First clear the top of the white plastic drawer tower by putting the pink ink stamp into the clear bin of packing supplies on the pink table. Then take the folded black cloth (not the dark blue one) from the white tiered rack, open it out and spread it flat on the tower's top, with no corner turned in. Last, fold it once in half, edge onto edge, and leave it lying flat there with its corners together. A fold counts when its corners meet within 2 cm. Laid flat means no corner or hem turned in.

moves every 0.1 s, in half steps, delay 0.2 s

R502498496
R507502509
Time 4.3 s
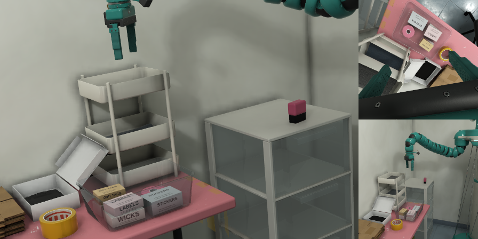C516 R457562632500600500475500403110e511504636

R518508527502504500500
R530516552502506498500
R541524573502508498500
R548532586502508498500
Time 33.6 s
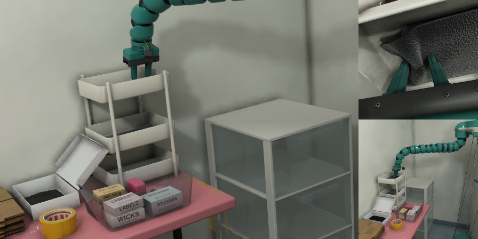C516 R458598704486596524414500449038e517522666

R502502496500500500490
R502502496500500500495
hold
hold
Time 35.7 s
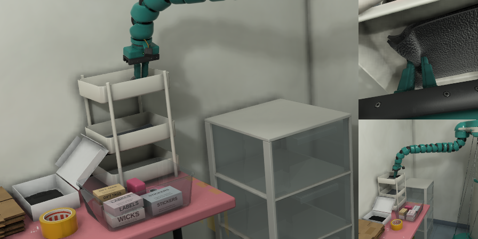C516 R458595704486596524414500449013e517521667

R506422494500502500500
R508418497
R514406503500506500500
R523402508500510498500
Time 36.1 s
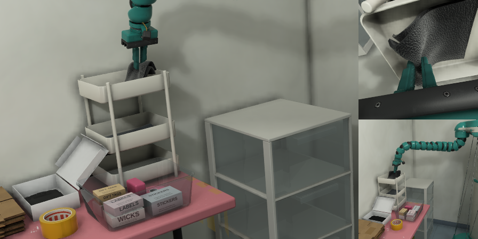C516 R459581703486596524414500449013e519513667

R539414519500514498500
R556436530500518500500
R568464535498526500500
R568484535498534500500
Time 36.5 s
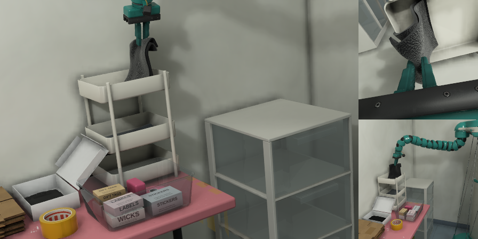C516 R465563707488596526410500456013e523504669

R574500535500538498500e542492527
R579506540500538498500
R585510542500536500500
R579518538500536500500
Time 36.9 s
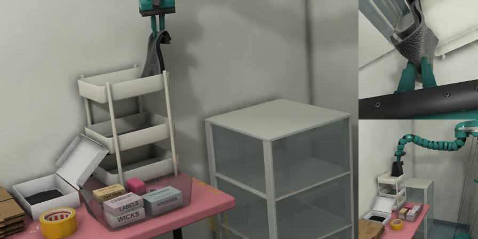C516 R479561715494596528402500479013e532505674

R579520540500536500500e536538523
R579528540500536500500
R579534540500538498500
R575534538500538498500
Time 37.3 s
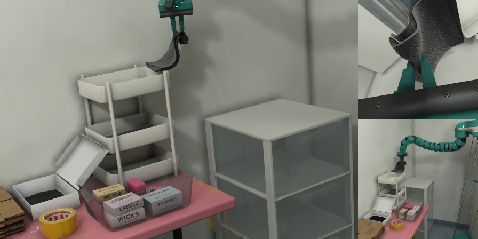C516 R496565724501596528400499505013e542510679

R570540535500538500500
R568544535500538500500
R568548533500536500500
R566552531502536500500
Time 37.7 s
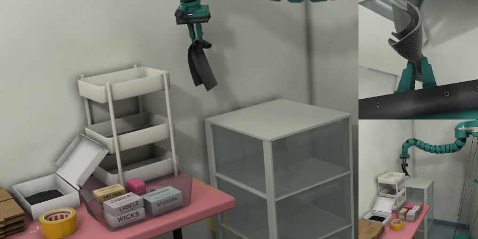C516 R511574733509596526406500533013e548518683

R564552531502538500500
R564554531500538500500e520540524
R566556531500536500500e522540530
R564554531500536500500e518542527
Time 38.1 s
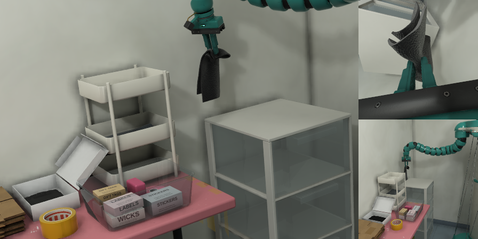C516 R525585741515596523418500557013e553527686

R560554526500538500500e516540527
R555556520502536498500
R548560507502526498500
R538564495502514500500
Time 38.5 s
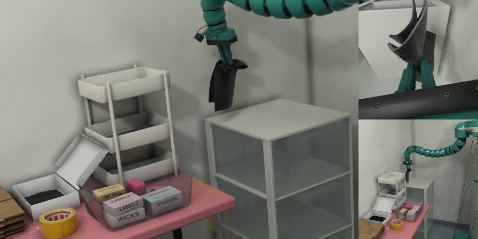C516 R538597747521596517437500577011e557536692

R531566482502506502495
R524566472500502500495e512556471
R525564462500500500495
R525562454
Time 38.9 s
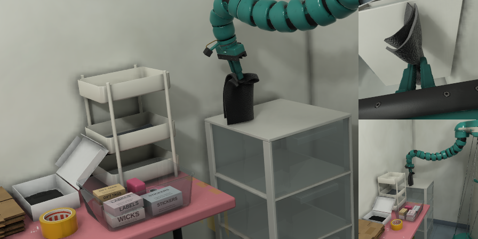C516 R545612746523596515445500583010e560548690

R532556448
R532548442
R534546440
R534544440
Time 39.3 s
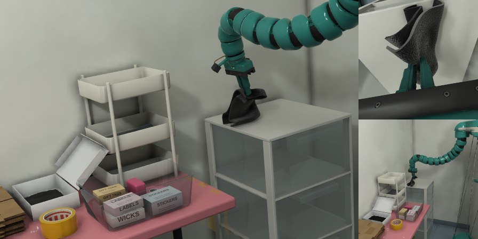C516 R551625737522596515444499583009e560561678

R532538444
R532534448
R527536454
R523536464e501514464
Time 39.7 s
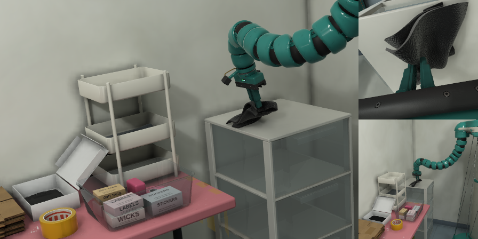C516 R558634725522596515445500583009e558571663

R516538473500500498500
R509534483
R507534488
R505534490
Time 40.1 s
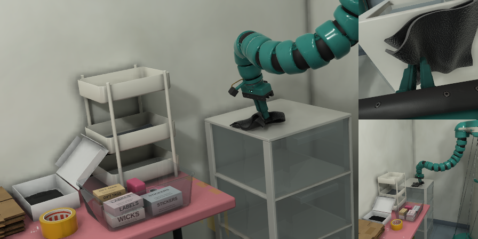C516 R562642718523596515444500583009e558576654

R502522494
hold
hold
hold
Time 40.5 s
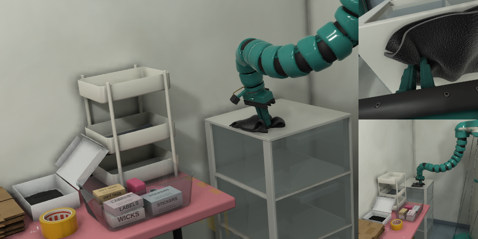C516 R563648717523596516444500583009e560580653

hold
R500498498
hold
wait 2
R502500498500500500531
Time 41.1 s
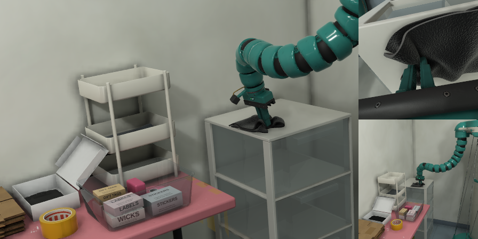C516 R562648717523596516444500583009e560580652

hold
hold
hold
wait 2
R500496500500500500535
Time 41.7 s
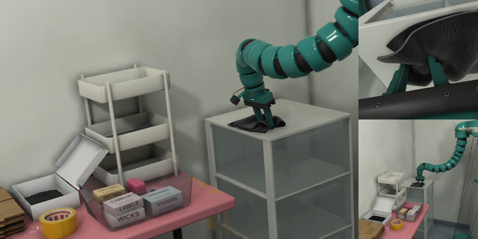C516 R563648716523596516444500583040e560580652

hold
hold
hold
R502492496
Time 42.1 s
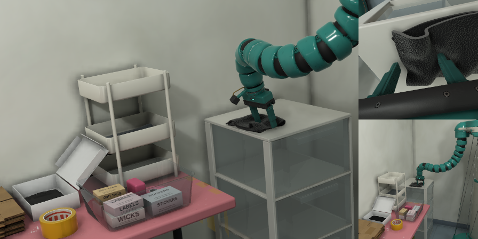C516 R562648717523596516444500583075e560580653

R502476498
R498460500
R494454504498494500500
R492460503498488502496
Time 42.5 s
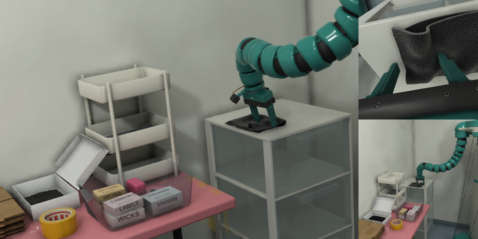C516 R563646717523596516444500583075e559579652

R492472503496478502500
R492480501492470501493
R492484503492466501500
R490484503492466501496
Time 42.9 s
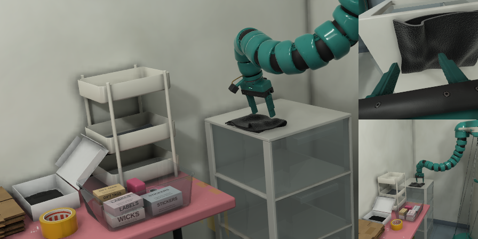C516 R561638718521597516437501578071e557575653

R490484503492466501500
R488484503492466501497e505478516
R488486505492464503500
R488486505492464503496
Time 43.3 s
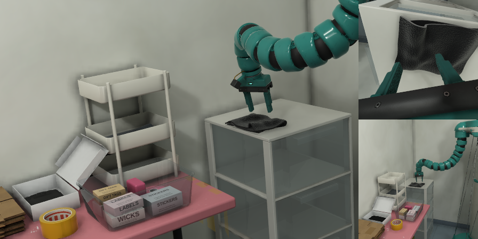C516 R558635719516598514420504559064e558573655

R488486503492466501500
R488486503492466501497
R488484505492464503500
R488484505492464503497
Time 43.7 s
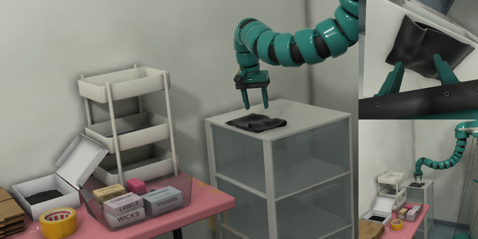C516 R555633720511599512407506536057e558569658

R488486505492466503500
R490486505492466501496
R488486503492466501500
R488486503492466503497
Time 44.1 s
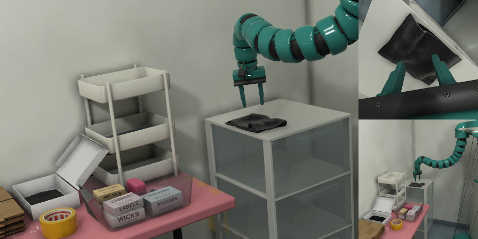C516 R553630722507599508401506511051e560566663

R488486503492464503500e506500531
R490484503492464503497e508500531
R488484505492466501500
R490490501492466501496
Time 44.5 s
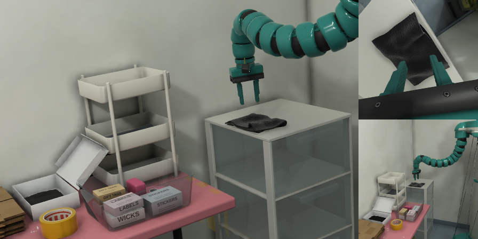C516 R550628723504600503401505484044e561564668

R490484503492466503500
R490484503494470504500
R492488501494476502500
R494492500496484502500
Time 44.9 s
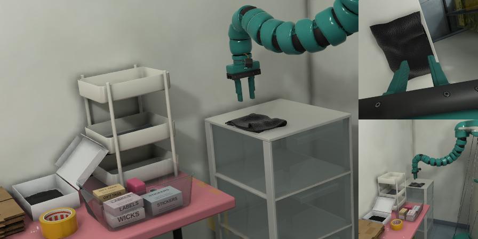C516 R547625725503600498409502460037e563561674

R500494500
hold
hold
hold
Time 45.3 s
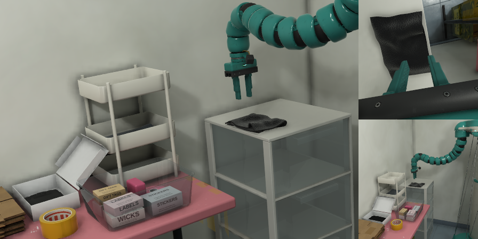C516 R545624725502600495414499449037e565559677

R502500498e506502506
R502510498e508510507
R502526498e506528504
R500540496e502542504
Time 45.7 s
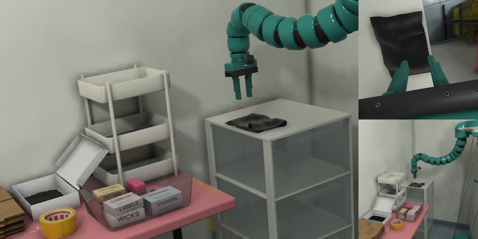C516 R546624725502600495414499449037e565559677

R500548496e504548504
R502548496e504548504
R502542496e504544504
R500526496e500534504
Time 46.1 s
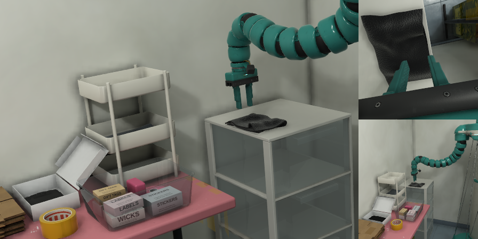C516 R545633725502600495414499449037e565567677

hold
hold
R502498498
hold
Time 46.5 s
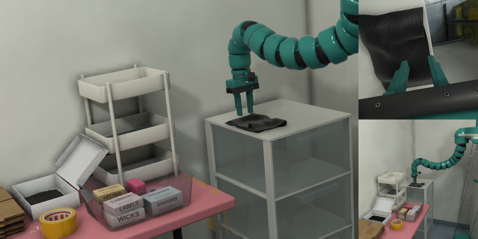C516 R545638725502600495414499449037e565574677

hold
R492508495506502502500
R484520495512506505500
R482526493514508505500
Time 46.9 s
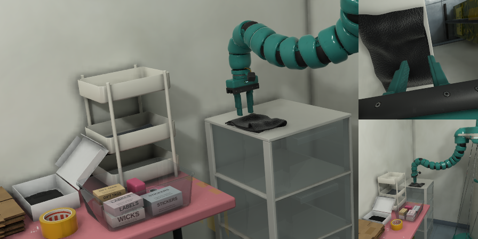C516 R545639725502600496414499449037e565574677

R484528493512506505500
R490530495508504505500
R496530496
R500518496
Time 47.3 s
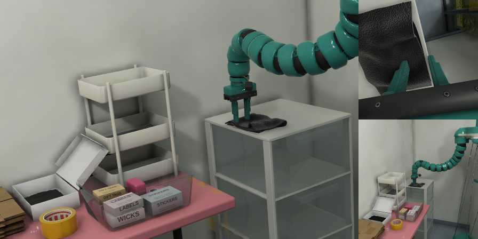C516 R542645724498600504412500453037e562579671

hold
hold
hold
R500500498
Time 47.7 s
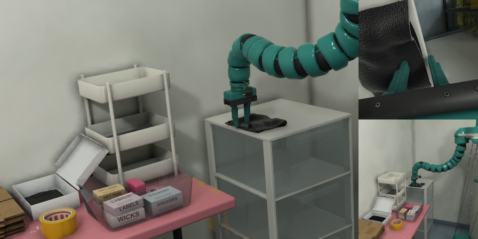C516 R541648724498600504412500453037e562581669

R502502498
R502502498
R502500498500500500492
hold
R504498498502500500485
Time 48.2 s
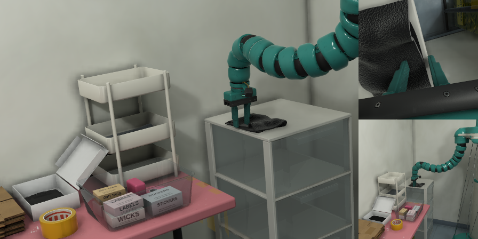C516 R541649724498600504412500453037e563582669

hold
R502500498500500500478
R504500498
R504500500500500500492
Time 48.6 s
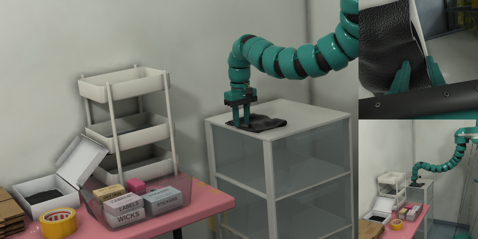C516 R542648724498600505412500453022e562582669

R504500498
R504500498
hold
R504500500
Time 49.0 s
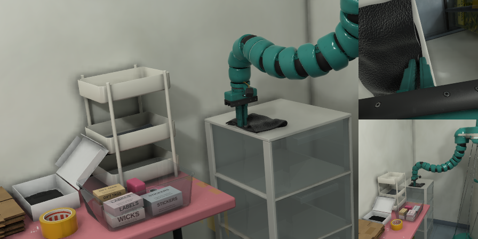C516 R542649725498600505412500453008e563582670

hold
R504500498
hold
R502502498
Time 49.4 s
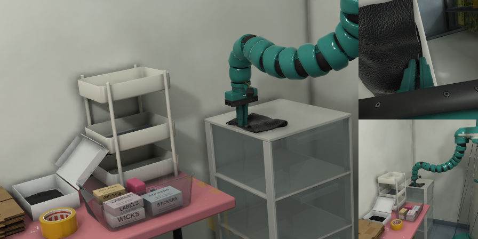C516 R542649725498600505412500453008e563582670

hold
R502500498
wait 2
R510480503502500494500
R520464507505500490500
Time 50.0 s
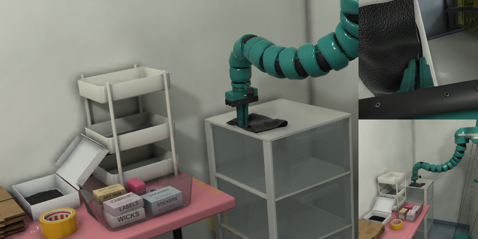C516 R543649725498600505412500453008e563582670

R523462512502500498500
R523468512495500512495
R525474512486502523500
R523480512484502529500
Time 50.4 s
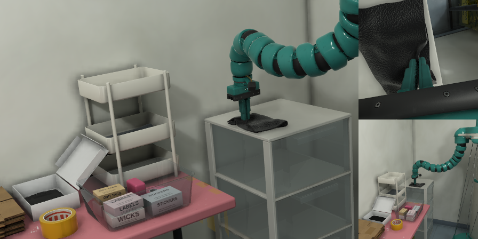C516 R546643727500600506412502453005e562580670

R525484514484500533500
R527484514484500533500
R531484514484500533500
R535484519484500531500
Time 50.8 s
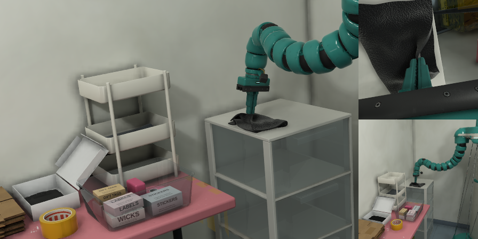C516 R551639730479598495413479455003e574578678

R548484528488500525500e620482565
R562486533491500519500e632468566
R572488535493498516500e629464568
R575492538493500514500e618464563
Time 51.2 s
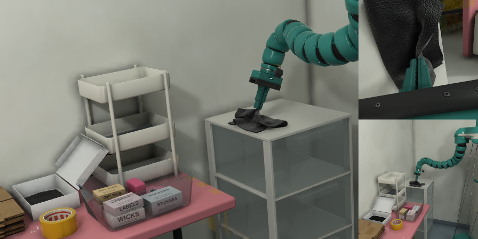C516 R559637736461591485419459458003e594576690

R575492540e590468555
R577496542500502500500e563472545
R575500540502502494500e547472544
R573504541504500494500
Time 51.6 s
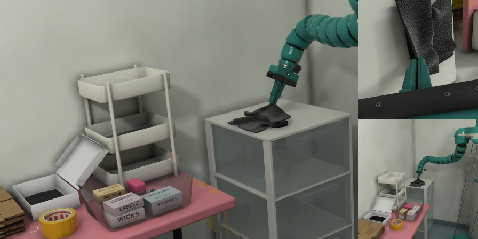C516 R575636745455587482423451459003e617569703

R567512539505500492500
R560522532505500492500
R550528528505500490500
R543534521507500488500
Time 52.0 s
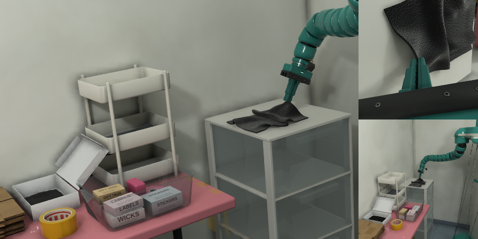C516 R591639754459590484420456458003e627563712

R529528516507500490500
R522526508505500492500
R516522503503500492500
R510512499
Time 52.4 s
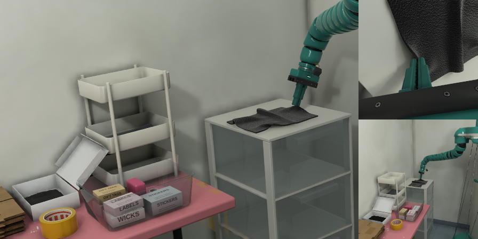C516 R597645759463592487418461457003e626563715

hold
hold
R501500492
hold
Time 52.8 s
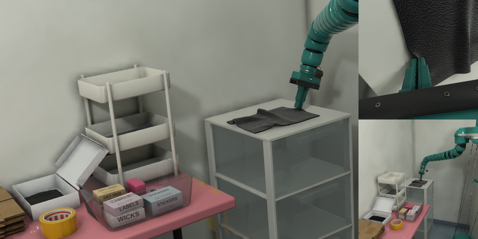C516 R599647760466593488417464457003e622563717

R499500492
R501500492
hold
R501500492500500500521
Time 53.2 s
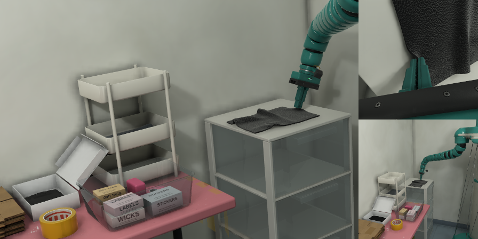C516 R599647760466593488417464457003e622563717

hold
hold
hold
R500496494
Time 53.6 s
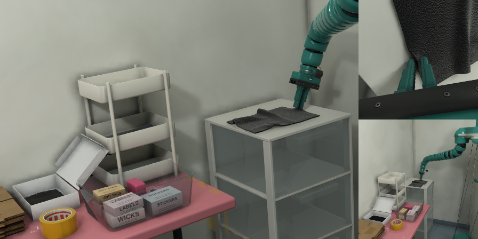C516 R599647760466593488417464457023e622563717

R508486499504500500500e505464514
R518476503506500500500e513440521
R520458503506500500500e515434517
R518446505e513444509
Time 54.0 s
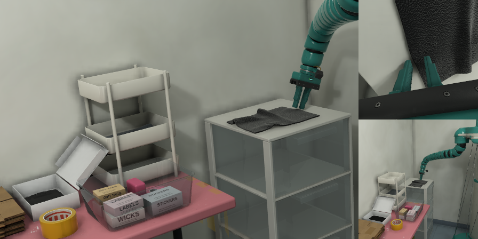C516 R600647760466593489417465456024e622559718

R496440494500500494503
R469444482497498486500
R442454466495498480508
R429464459498498476500
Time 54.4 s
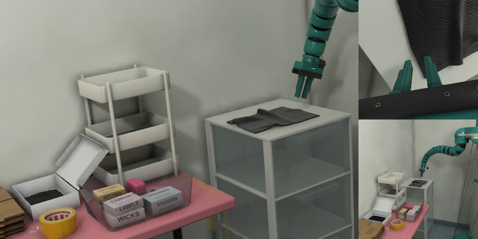C516 R601636760468594492416468456024e623541722

R433472457500496476504
R458480473501498484500
R479490486501498492500
R488494493500500496500
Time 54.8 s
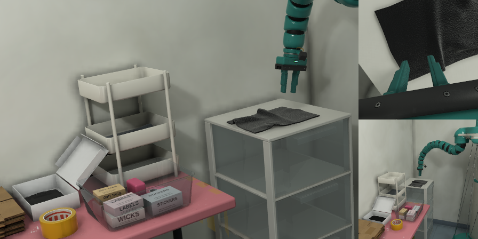C516 R588629752484598491413481454036e606524721

R489494491500500496500
R489492491500500496500
R489492491500498496500
R490492495500498496500
